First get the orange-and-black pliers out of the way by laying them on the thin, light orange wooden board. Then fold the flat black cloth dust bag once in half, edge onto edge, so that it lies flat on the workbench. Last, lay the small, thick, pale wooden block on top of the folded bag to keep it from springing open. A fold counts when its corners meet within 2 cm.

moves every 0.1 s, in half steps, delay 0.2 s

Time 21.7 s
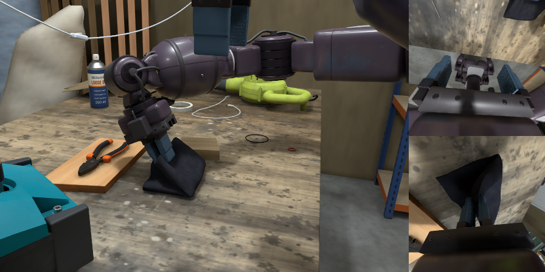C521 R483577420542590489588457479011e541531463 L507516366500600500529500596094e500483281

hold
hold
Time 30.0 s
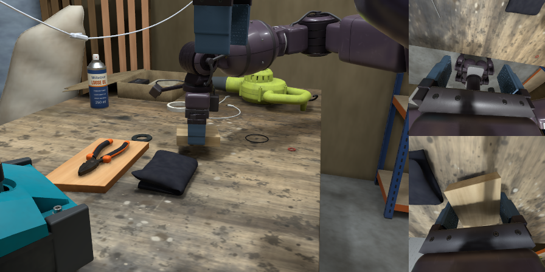C521 R498575454499600500502500600078e574520494 L507515366500600500529500596094e500483281

R480492460499560497500
R474496454500564500500
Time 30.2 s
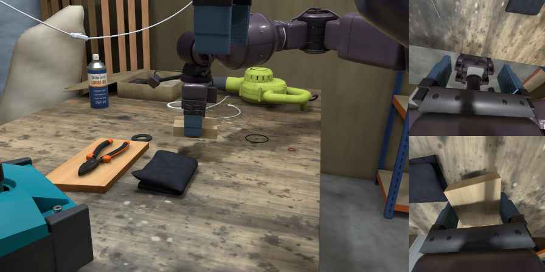C521 R496571451499600500513500599078e573518493 L507516366500600500529500596094e500483281

R473502451500564500500
R472502450500566500500
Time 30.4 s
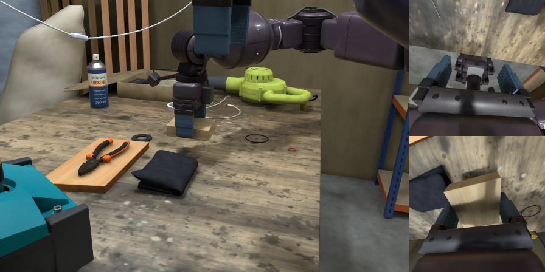C521 R494571447500600500535500594078e569518491 L507516366500600500529500596094e500483281

R474504450500566500500
R474502450500566500500
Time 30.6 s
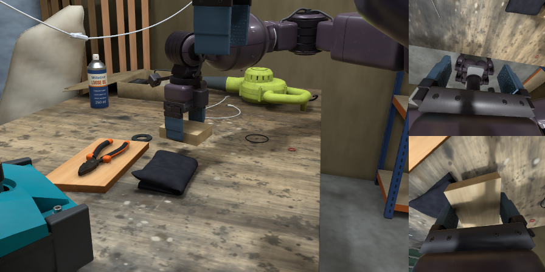C521 R491571442500600500555500583078e565519488 L507516366500600500529500596094e500483281

R473504451500566500500
R473504451500566500500e462502466
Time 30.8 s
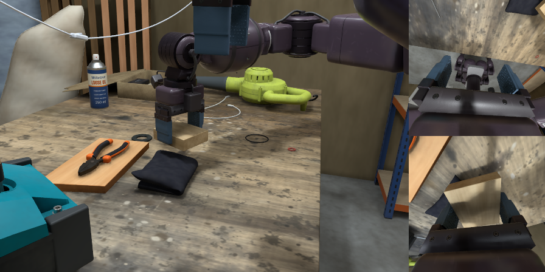C521 R488571437500600500574500568078e561520485 L507516366500600500529500596094e500483281

R474504450500566500500
R473500451500564500500
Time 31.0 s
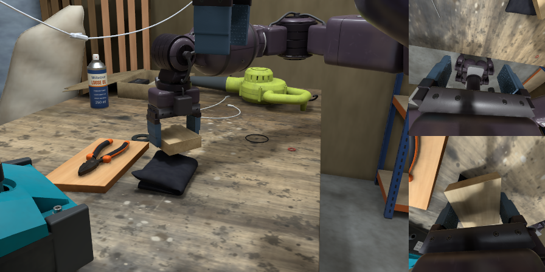C521 R485572432500600500588500548078e557521482 L507516366500600500529500596094e500483281

R477502456500558500500
R481504465500546500500
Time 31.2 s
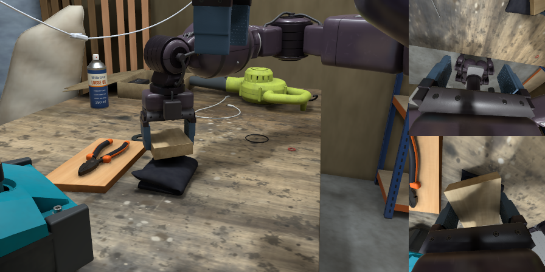C521 R483572426500600500596500526078e553521478 L507516366500600500529500596094e500483281

R489502479500528500500
hold
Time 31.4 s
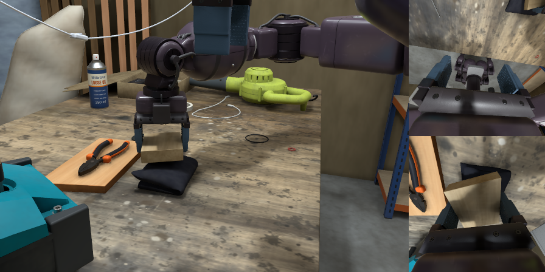C521 R480572422500600500600500506078e550522475 L507516366500600500529500596094e500483281

hold
hold
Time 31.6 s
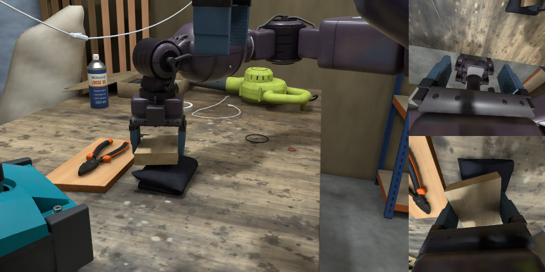C521 R479572420500600500600500498078e548523473 L507516366500600500529500596094e500483281

R500518500
R500534500
